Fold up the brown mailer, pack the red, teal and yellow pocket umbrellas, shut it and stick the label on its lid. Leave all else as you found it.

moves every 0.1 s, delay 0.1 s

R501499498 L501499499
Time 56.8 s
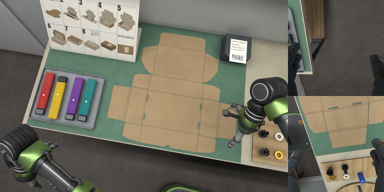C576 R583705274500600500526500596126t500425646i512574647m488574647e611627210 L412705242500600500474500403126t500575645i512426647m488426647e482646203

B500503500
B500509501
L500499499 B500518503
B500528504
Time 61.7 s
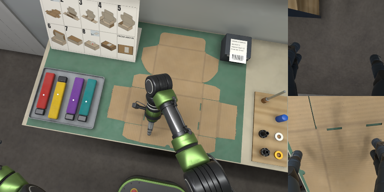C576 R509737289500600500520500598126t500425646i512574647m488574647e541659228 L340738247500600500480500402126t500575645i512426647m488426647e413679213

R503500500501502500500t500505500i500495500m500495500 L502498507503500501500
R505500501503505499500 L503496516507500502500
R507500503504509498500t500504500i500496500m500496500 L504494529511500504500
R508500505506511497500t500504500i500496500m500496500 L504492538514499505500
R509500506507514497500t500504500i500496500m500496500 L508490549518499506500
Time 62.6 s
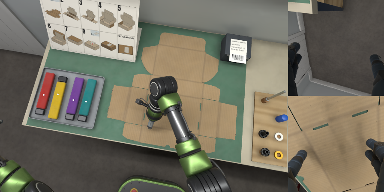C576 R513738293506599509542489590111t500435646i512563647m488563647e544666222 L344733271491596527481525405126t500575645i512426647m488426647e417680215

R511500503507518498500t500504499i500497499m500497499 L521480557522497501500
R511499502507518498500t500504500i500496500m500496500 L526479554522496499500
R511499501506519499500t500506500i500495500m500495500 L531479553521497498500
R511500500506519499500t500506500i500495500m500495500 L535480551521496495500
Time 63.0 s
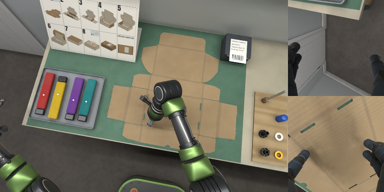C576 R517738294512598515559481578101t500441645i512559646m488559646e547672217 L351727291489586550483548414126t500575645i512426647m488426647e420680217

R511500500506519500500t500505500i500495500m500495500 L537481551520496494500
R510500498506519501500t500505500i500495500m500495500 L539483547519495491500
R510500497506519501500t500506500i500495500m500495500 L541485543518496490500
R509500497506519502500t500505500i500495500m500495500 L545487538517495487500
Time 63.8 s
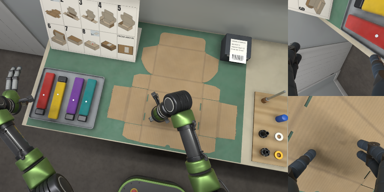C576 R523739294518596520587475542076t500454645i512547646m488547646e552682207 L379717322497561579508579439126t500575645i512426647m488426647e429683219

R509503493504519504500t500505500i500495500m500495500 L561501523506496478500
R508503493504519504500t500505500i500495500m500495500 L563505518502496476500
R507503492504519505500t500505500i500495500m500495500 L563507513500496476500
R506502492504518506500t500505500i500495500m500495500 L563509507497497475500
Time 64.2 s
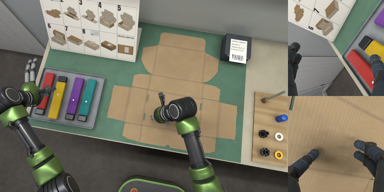C576 R526740292519596520595477520064t500460645i512541646m488541646e555685201 L400717331507555583531578446126t500575645i512426647m488426647e434684220

R505503492503518506500t500505500i500495500m500495500 L562511503496498476500
R505503491503518507500t500505500i500495500m500495500 L561513499493498476500
R505503491503518507500t500505500i500495500m500495500 L561515496491499477500
R506504490503518508500t500505500i500495500m500495500 L560515493490499477500
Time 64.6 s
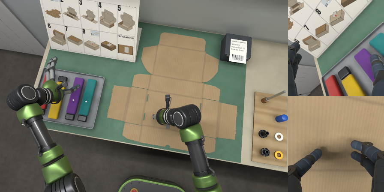C576 R528741290517597520599483499052t500466645i512535646m488535646e557689195 L421721333520555581553563444126t500575645i512426647m488426647e438686220

R505504490503518508500t500505500i500495500m500495500 L559515491489500478500
R504504489503518509500t500505500i500495500m500495500 L557516489487500478500
R503503488502517509500t500505500i500495500m500495500 L555516487486501479500
R503501489502516509500t500505500i500495500m500495500 L550515487487501481500
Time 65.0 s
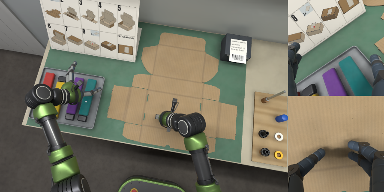C576 R529743287512597520597493477041t500472645i512529647m488529647e559692187 L441726330533559574568539438126t500575645i512426647m488426647e442687219

R502501491502514508500t500505500i500495500m500495500 L545513487488501484500
R502501492502511507500t500505500i500495500m500495500 L537510489490501487500
R502501494501508505500t500505500i500495500m500495500 L528507491492501490500
R502501496501505503500t500505500i500495500m500495500 L517503494495500493500
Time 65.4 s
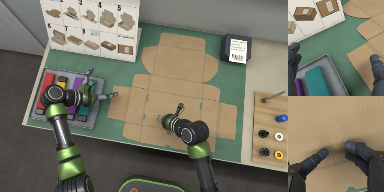C576 R529743284506598520592503461029t500478645i512524647m488524647e561694181 L457731326546562564573516433126t500575645i512426647m488426647e445687219

R501500498t500505500i500495500m500495500
Rt500505500i500495500m500495500 L503500498
Rt500505500i500495500m500495500
Rt500505500i500495500m500495500
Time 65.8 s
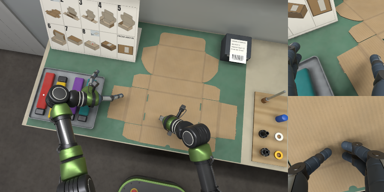C576 R530744283504598521590505457017t500484645i512518647m488518647e561695179 L461733324550562561573508433126t500575645i512426647m488426647e446687219

Ri500495500m500495500
Rt500501500i500498500m500498500
Rt500504498i500497499m500497499
R501499498t500501500i500498500m500498500 L501497498
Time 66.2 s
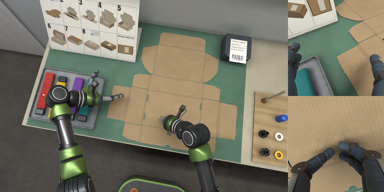C576 R530744283504598521590505457007t500489645i512512647m488512647e562695179 L461733324550562561573508433126t500575645i512426647m488426647e446687219

Rt500503499i500497499m500497499
Rt500506498i500495498m500495498
Rt500499500i500501500m500501500
R501499499t500497501i500501501m500501501
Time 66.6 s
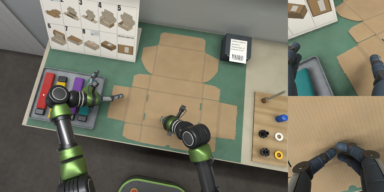C576 R530744283504598521590505457000t500493644i512508645m488508645e562695179 L461732324550561561573508433126t500575645i512426647m488426647e446688219

hold
Rt500498501
R501499499500499500500t500489500i500509500m500509500
R501499498500496499500t500481500i500517500m500517500
R501499497500493499500t500476500i500522500m500522500
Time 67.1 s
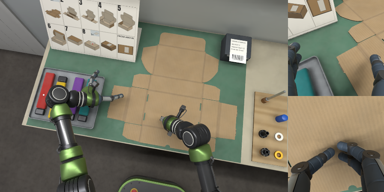C576 R530744283504598521590505457008t500487645i512512646m488512646e562695179 L461732324550562561573508433126t500575645i512426647m488426647e446688219

R502499496499489498500t500474500i500526500m500526500
R502499495499486497500t500479500i500523500m500523500
R502499494499484496500
R502500493499483496500t500494500
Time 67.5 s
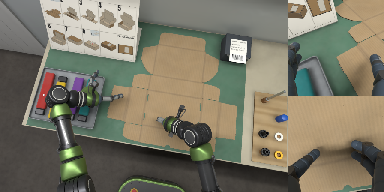C576 R530743282504598521594503467066t500457645i512540647m488540647e562695180 L461732324550561561573508433126t500575645i512426647m488426647e446688219

R502500494499484496500
R501499495499486497500
R501498496500488498500
R501498496500492498500
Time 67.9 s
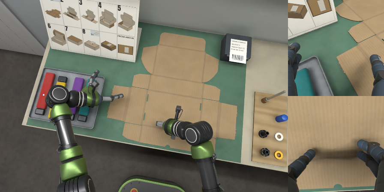C576 R531744280505598521599498485079t500452645i512547647m488547647e562694181 L461732324550561561573508433126t500575645i512426647m488426647e446688219

R501499497500495499500
hold
hold
hold
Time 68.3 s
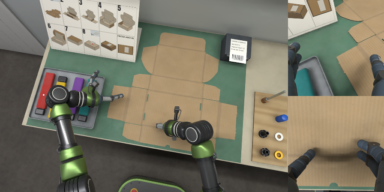C576 R531743279505598521600497493079t500451645i512547647m488547647e562694181 L461732324550561561573508433126t500575645i512426647m488426647e446688219

R501501500
R501503500
R501506500
R501508500500501500500
R501508500
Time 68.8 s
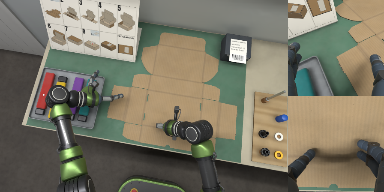C576 R531744279505598521600497493079t500451645i512547647m488547647e562694182 L461732324550562561573508433126t500575645i512426647m488426647e446688219

R501506500
Rt500499500
hold
hold
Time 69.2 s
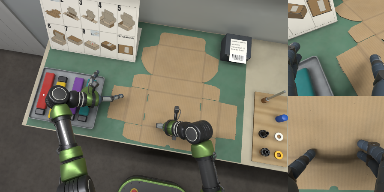C576 R531745280504598521600497492079t500452645i512547647m488548646e562694182 L461732324550561561573508433126t500575645i512426647m488426647e446687219

R501505496
R501505491t500498501
R500505485
R499506479
R497506475500500499500
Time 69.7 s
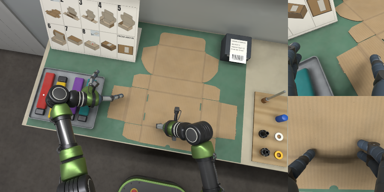C576 R531745279504598521600497492080t500451645i512547647m488548646e562694180 L461732324550562561573508433126t500575645i512426647m488426647e446688219

R497505472m500500501
R496505471
R496504471
R496505470500499499500t500501500
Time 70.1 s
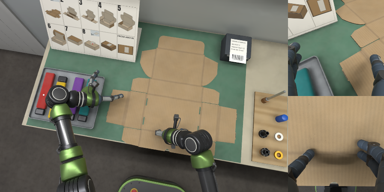C576 R529745271504597522600498492081t500450646i512548647m488549647e563696173 L461732324550561561573508433126t500575645i512426647m488426647e446688219

R495505470
R496505470t500504500i500497500m500496500
R496504470500500499500t500507500i500495500m500494500
R497504470
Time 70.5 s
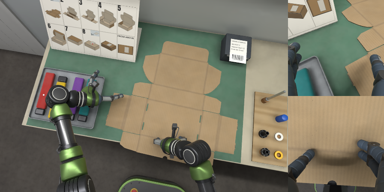C576 R527745262504597523600497493081t500451645i512547647m488549647e564697165 L461732324550561561573508433126t500575645i512426647m488426647e446688219

R497505470t500504500i500499500
R497504470t500500501i500501500m500499500
R497504471500500499500t500498500i500502500
R497505472t500497500i500502500m500501500
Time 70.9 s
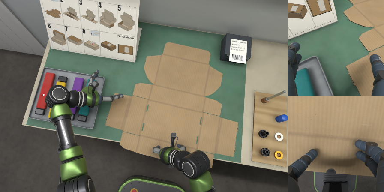C576 R526745254505597524600497492072t500456645i512544647m488545646e566698157 L461732324550561561573508433126t500575645i512426647m488426647e446688219

R497505475i500502500
R497505479t500498500i500502500
R498504484m500501500
hold
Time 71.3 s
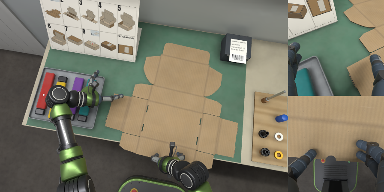C576 R524746246505597524600497492075t500454645i512546647m488546646e569698150 L461732324550561561573508433126t500575645i512426647m488426647e446688219

R500502494t500498500i500501500
hold
hold
hold
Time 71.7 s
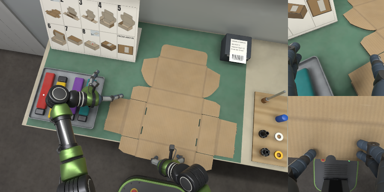C576 R524746244505597524600497492077t500453645i512547647m488547646e569697148 L461732324550562561573508433126t500575645i512426647m488426647e446688219

R501498500i500501500m500501500
R501494503t500492502i500507502m500507502
R502489508t500481502i500518502m500519502
R502486512500500500500t500475500i500520501m500520501
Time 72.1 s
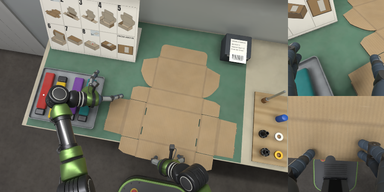C576 R524745244505597523600496492087t500448646i512552648m488552648e569697149 L461732324550561561573508433126t500575645i512426647m488426647e446688219

R504486518498501501500i500515499m500514499
R505489523497501501500t500490498i500510498m500510498
R506493527495502501500
R506497528495502501500
